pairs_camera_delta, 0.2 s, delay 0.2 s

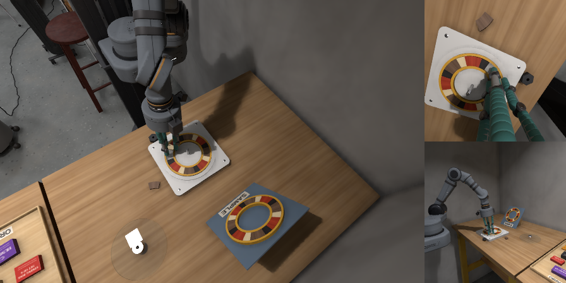R -143 20 708, -5 59 80, -98 13 -16, 26. Base. Camera 681, 2 -46 -89

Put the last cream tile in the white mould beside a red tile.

position x=+0 y=+0 z=+0 grip=+15 | base forward=+0 left=+0 turn_left=+0.0
